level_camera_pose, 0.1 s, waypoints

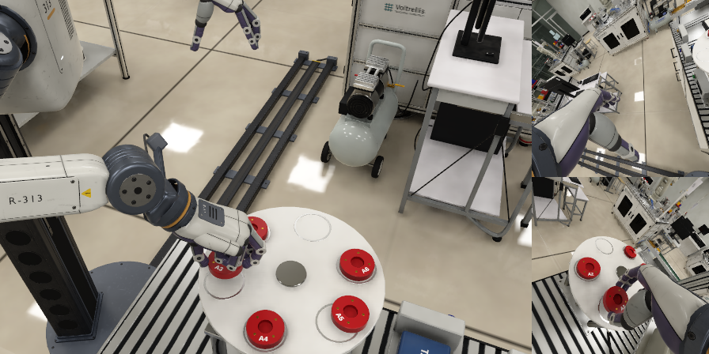R -64 599 446, 0 100 0, 100 0 9, 49, tips 15 13 124, 24 78 125, 6 77 125, -10 42 57, -22 41 52. L -83 457 860, 0 100 0, -100 0 -9, 96, tips 15 12 123, 21 -106 124, 4 -106 125, -13 -107 122, -28 -104 102. Base. Camera 1746, 0 69 72, 100 0 0
R484650362500600500600500509049t500500500i500500500m500500500r500500500l500500500 L479614465500600500400500491096t500500500i500500500m500500500r500500500l500500500 B500500500

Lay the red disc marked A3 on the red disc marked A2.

R488645371500600500600500509035t501514498i499492499m500493498r501500500l500501499
